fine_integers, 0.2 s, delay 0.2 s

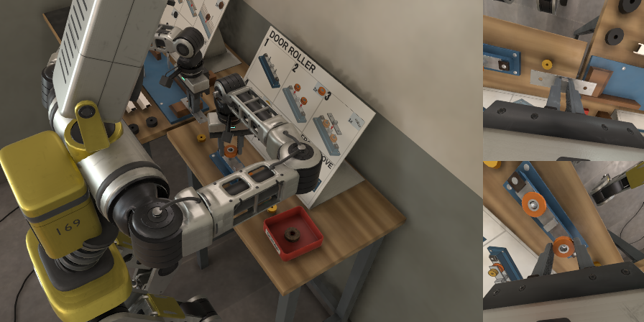R 378 66 71, 0 0 -100, -90 43 0, 37. L 372 244 97, 0 0 -100, 4 100 0, 11. Base. Camera -83 -646 970, 38 55 -74, 83 -56 1
37837,6576,7094,-16739,26580,25,3671,37187,24446,9734,-554,-31405,-21,1093,0,0,0

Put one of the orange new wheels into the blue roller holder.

37842,6562,6226,-16730,26575,23,3057,37178,24441,9762,-557,-31413,-15,0,1,1,0
